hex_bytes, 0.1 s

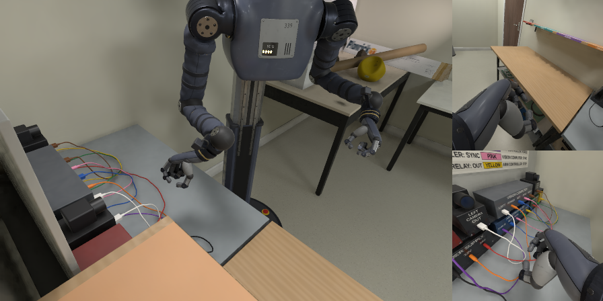R -130 604 623, -25 87 -43, -86 0 50, 10, tips 18 29 107, 18 65 108, 7 43 74, -10 40 66, -21 39 60. L 457 518 732, -68 64 -35, -45 0 89, 11, tips 18 -29 107, 17 -65 108, 6 -43 74, -10 -40 66, -21 -39 59. Base. Camera 786, 4 59 81, 100 -6 0

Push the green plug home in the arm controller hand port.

7F48367FA7E081380DE3A800800800800800800800800800800800800800800800800800800800800800E2F800800800800800800800800800800800800800800800800800800
